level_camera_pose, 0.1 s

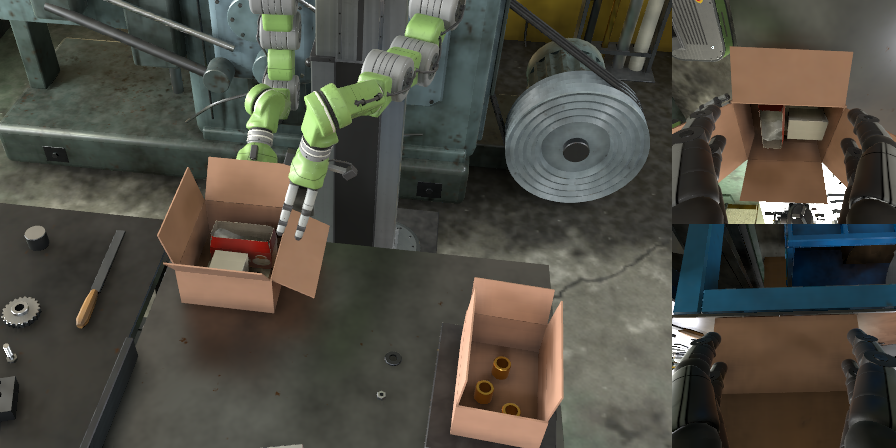R -188 1186 1285, -11 57 -81, 99 0 -14, 126, tips 18 -74 147, 18 74 147, -18 74 147, -18 -74 147. L -73 1040 1133, -25 97 4, -13 1 -99, 126, tips 18 74 146, 18 -74 147, -18 -74 147, -18 74 147. Camera 1243, 0 69 72, 100 -1 0
R453797571489557419599500486126t500500500i500500500m500500500r500500500 L482760533475597504487501401126t500500500i500500500m500500500r500500500

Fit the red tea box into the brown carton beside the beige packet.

R453797570t500501500
